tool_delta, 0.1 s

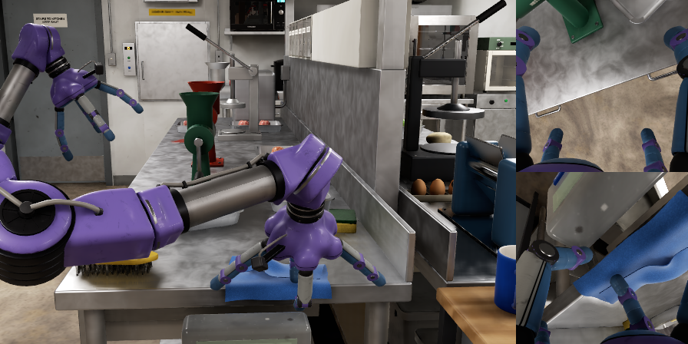R 72 423 915, -2 92 40, -5 -40 92, 42, tips 0 -31 179, 146 0 157, 0 31 178, -146 0 158. L -411 217 1444, 49 85 16, 39 -5 -92, 195, tips 0 110 179, 110 0 179, 0 -110 179, -110 0 179. Camera 1308, 0 22 98, 100 0 0

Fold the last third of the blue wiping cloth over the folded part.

R500503504501500500499t500499501i500500500m499499500r499500500 L500500500
